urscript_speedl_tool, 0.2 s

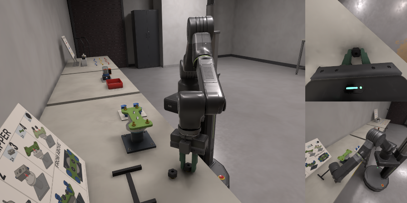R 99 444 554, 0 100 0, 87 0 -49, 27. Base. Camera 1323, -2 35 94, 100 5 0

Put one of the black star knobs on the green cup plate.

speedl(in_tool([0.000, -0.006, -0.074, 0.01, 0.01, -0.17]), a=5)
rq_move(222)
set_base([0.000, 0.000, 0.00])
